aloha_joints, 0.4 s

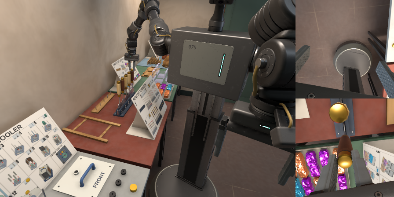R joints 49 145 -126 104 -24 20 25, -174 -656 272, 1 0 -100, 41 -91 0, 24. L joints 129 21 -129 85 -71 38 147, 581 252 465, 0 0 -100, 0 -100 0, 110. Torso joints 837. Camera 917 219 747, -74 -48 -47, -56 83 3
[2.250, 0.369, -2.244, 1.479, -1.245, 0.658, 2.573, 1.00, 0.858, 2.530, -2.207, 1.813, -0.417, 0.352, 0.439, 0.22, 0.837]

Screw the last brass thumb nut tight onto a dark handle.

[2.249, 0.368, -2.244, 1.478, -1.245, 0.658, 2.573, 1.00, 0.861, 2.529, -2.209, 1.816, -0.414, 0.339, 1.397, 0.00, 0.837]
